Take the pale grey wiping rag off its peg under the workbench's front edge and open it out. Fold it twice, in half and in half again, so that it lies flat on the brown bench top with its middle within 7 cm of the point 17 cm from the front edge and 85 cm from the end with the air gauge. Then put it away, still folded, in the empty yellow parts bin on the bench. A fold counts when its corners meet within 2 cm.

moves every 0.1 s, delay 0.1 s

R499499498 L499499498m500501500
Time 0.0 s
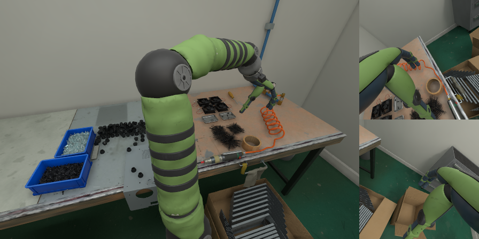C537 R641585283500600500595500530118t515472641i523610644m506610644e555527201 L580593398500600500404500470118t515527641i523390644m506390644e493529322

L501502495502501502500t500495502i500506500m500506500
L504508489504502506500t500489502i500512500m500512500
L507515482508504510500t500489502i500512500m500512500
L509521476510505514500t500492503i500512500m500512500
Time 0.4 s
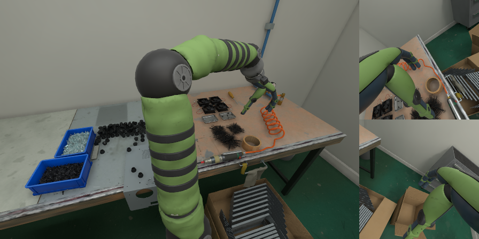C537 R641584283500600500595500530118t515472641i523610644m506610644e555527201 L581595396496600503404497472105t515519643i523399644m506399644e493529322

L510524472512506516500t500490500i500512500m500512500
L511526471513506517500t500492499i500512500m500512500
L512527470513507517500i500512500m500512500
L512528470512507518500t500495500i500512500m500512500
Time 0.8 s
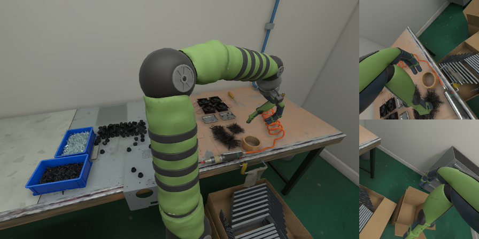C537 R641584283500600500595500530118t515472641i523610644m506610644e555527201 L584604388476596517405481477079t515508644i523414644m506414644e495529321

L512528470512507518500t500492499i500512500m500512500
L511528470513506518500t500491500i500512500m500512500
L510528471513506517500t500493501i500505500m500505500
R499499499 L510529471513506517500t500490501i500505500m500505500
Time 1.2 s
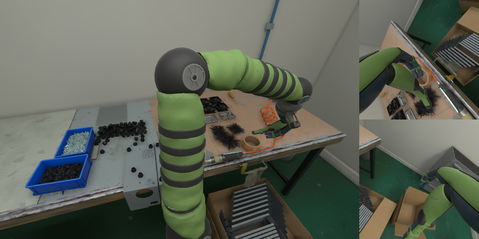C537 R641584283500600500595500530118t515472641i523610644m506610644e555527201 L587614379458584533409462480057t515502645i523430644m506430644e501530325

L510530472513507517500t500490501
L510531473513507517500t500489501
L510534476513507517500t500497500i500503499m500502499
L509537480513506518500t500487501i499509497m500505498
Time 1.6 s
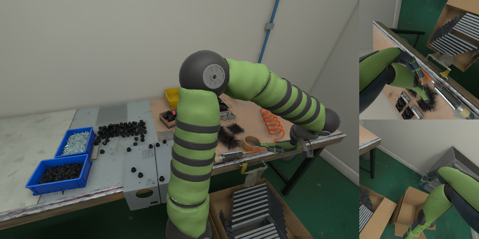C537 R640585277500600500596500527118t515472641i523610644m506610644e551527197 L592625365446567550417447483042t515490646i523433644m506433644e513532329

L509540483512506518500t500496500i500499500m500499500
L508541485512506518500t500492501i500502500m500501500
L507542485512507517500t500502500i501495502m500497501
L507543485513507517500i500497501
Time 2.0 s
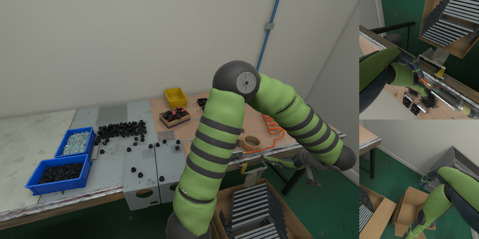C537 R639585277500600500596500527118t515472641i523610644m506610644e551527197 L594638360437546563430432479032t515482647i523437643m506435643e532539335

L507543486513507517500
L507543486513507518500e564540502
L506542486513507518500e562544498
L506543486512507517500
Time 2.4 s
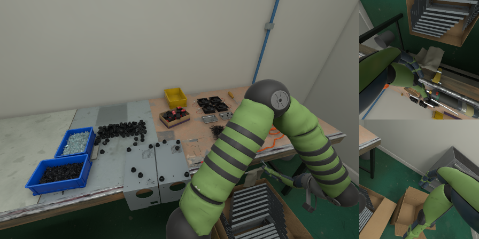C537 R640586276500600500596500528118t515472641i523610644m506610644e551528196 L597653355436521574444422473037t515485647i523433644m506433643e555552337

L506543487512506517500
L506543487512506517500
L505542489513507518500
L503541491513507518500
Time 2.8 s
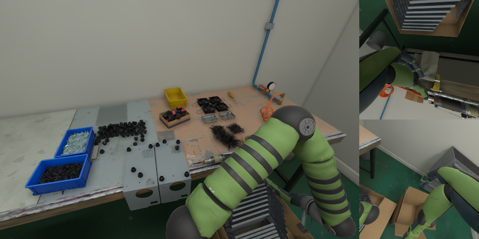C537 R640585276500600500596500528118t515472641i523610644m506610644e551528196 L600667351440496580459416464037t515485647i523433644m506433643e576569333

L501541496513507517500
L499540501512507517500e536551475
L497538507512507517500e532549471
L496537509512507518500e529548466
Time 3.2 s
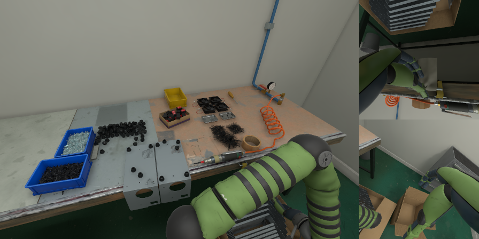C537 R640585276500600500596500528118t515472641i523610644m506610644e551528196 L601681350451471582474415454037t515485647i523433644m506433643e591588325

L495537511512507518500e525551467
L495537511512507517500e521554470
L495536512512507517500e518557467
L495536512512507517500e513559472
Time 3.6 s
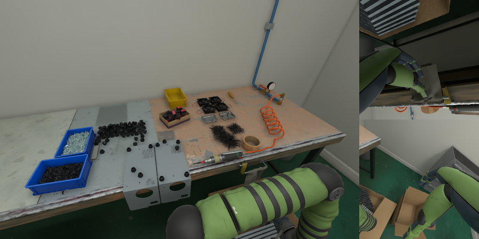C537 R640585276500600500596500528118t515472641i523610644m506610644e551528196 L600693354466449579489419442037t515485647i523433644m506433643e601607314

Re501502501 L495536512512507517500e509560473
L494535512512506517500e505562472
Re501499501 L495531511511506516500e501555476
L496527509509505514500e497548485
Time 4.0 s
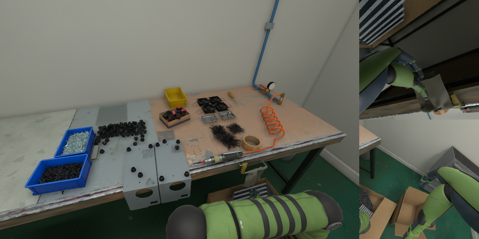C537 R640585276500600500596500528118t515472641i523610644m506610644e551528196 L600705358485431571500428431037t515485647i523433644m506433643e605627304

L497518506506504509500e496532494
Le498518496
hold
L499499500
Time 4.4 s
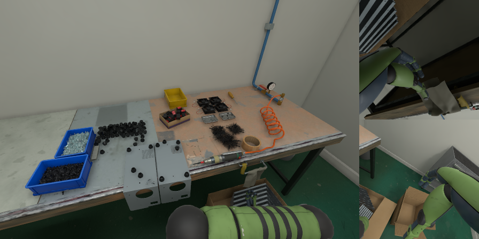C537 R640586276500600500596500528118t515472641i523610644m506610644e551528196 L599712360495425566504433426037t515485647i523433644m506433643e604642300

hold
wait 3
L499498500
hold
hold
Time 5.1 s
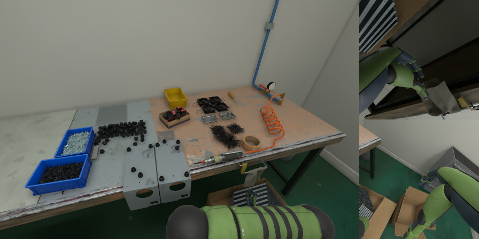C537 R640585276500600500596500528118t515472641i523610644m506610644e551528196 L599711360495426567504433426037t515485647i523433644m506433643e604641299

hold
L497495509
L496490517
L495484518
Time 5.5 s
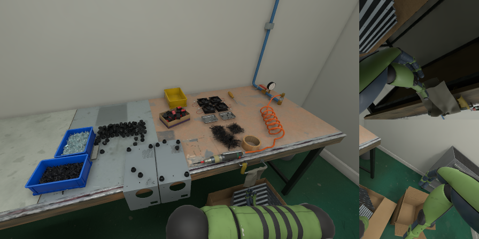C537 R640585276500600500596500528118t515472641i523610644m506610644e551528196 L599710362495426567504433426037t515485647i523433644m506433643e604641300

L497482512
L498479506
L499480502
L499485500
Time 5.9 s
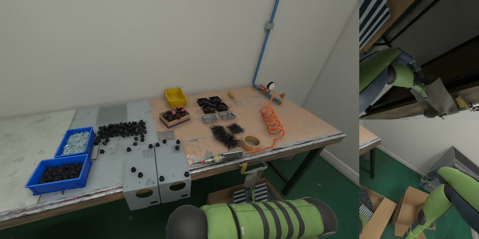C537 R640585276500600500596500528118t515472641i523610644m506610644e551528196 L598704366495426567504433426037t515485647i523433644m506433643e604635302

hold
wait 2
Lt500498500i500503500m500502500
Lt500496500i500505500m500505500
Li500505500
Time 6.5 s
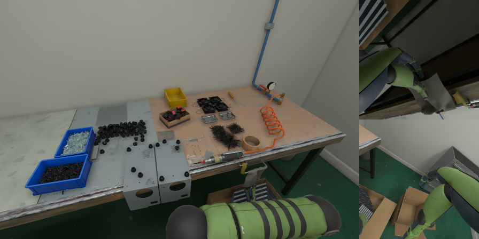C537 R640585276500600500596500528118t515472641i523610644m506610644e551528196 L598701366495426567504433426036t515485647i523434644m506433643e605632302

Lt500496500i500505500m500505500
Lt500496500i500505500m500505500
Lt500496500i500505500m500505500
L500499500t500496500i500505500m500505500
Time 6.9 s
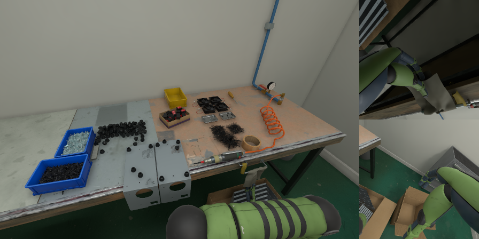C537 R640585276500600500596500528118t515472641i523610644m506610644e551528196 L598701366495426567504433426024t515480647i523441644m506440643e605632302

Lt500496500i500505500m500505500
Lt500496500i500505500m500505500
Lt500496499i500506499m500505500
Lt500496499i500506499m500505500
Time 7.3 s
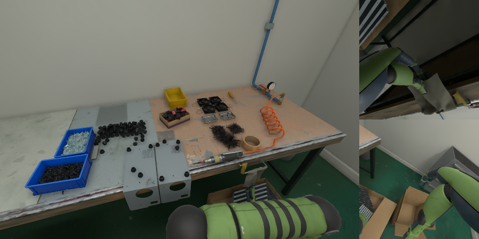C537 R640585276500600500596500528118t515472641i523610644m506610644e551528196 L598701366495426567504433426013t515475647i523447644m506446644e605632302

Lt500496499i500505500m500505500
Lt499495499i500504500m500505500
Lt499495499i500504500m500505500
Lt500495499i500505500m500505500
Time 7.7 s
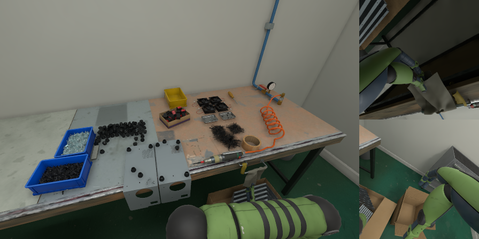C537 R640585276500600500596500528118t515472641i523610644m506610644e551528196 L598701366495426567504433426000t515468646i523453644m506453644e605632302

Lt500495500i500506500m500505500
Lt500496500i499503498m500502499
Lt500491500i498505497m500503498
Lt501487499i497507496m500503497
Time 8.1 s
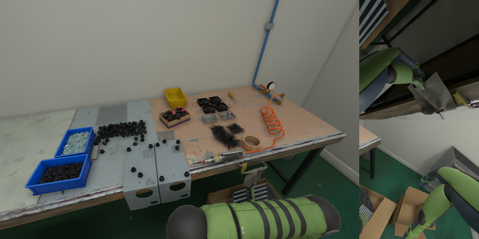C537 R640585276500600500596500528118t515472641i523610644m506610644e551528196 L598701366495426567504433426000t515467646i524455645m506456645e605632302

hold
hold
hold
hold
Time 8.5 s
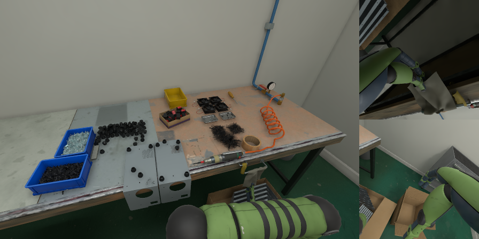C537 R640585276500600500596500528118t515472641i523610644m506610644e551528196 L598701366495426567504433426000t515466646i524455645m506455644e605632302

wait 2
L502494493496497499500
L504488486491494497500e501471505
L507482478486492494500
L508479475483490493500
L509478473482489492500
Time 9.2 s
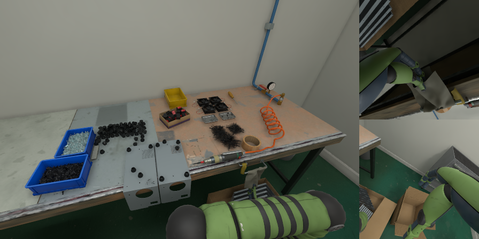C537 R640586276500600500596500528118t515472641i523610644m506610644e551528196 L599699363489432573506426433000t515466646i524454645m506455644e605624303

L509477473482488492500
L509475474482489492500
L508473475482489491500
L506470478483488490500
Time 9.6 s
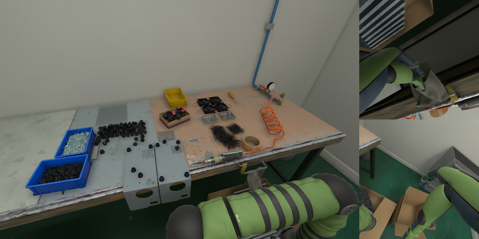C537 R640586276500600500596500528118t515472641i523610644m506610644e551528196 L601693354473452584506413452000t515466646i524454645m506455644e602605306

L504467480484488489500
L503464483485488488500e475451520
L501462484486488487500e472451521
L500461485486488487500
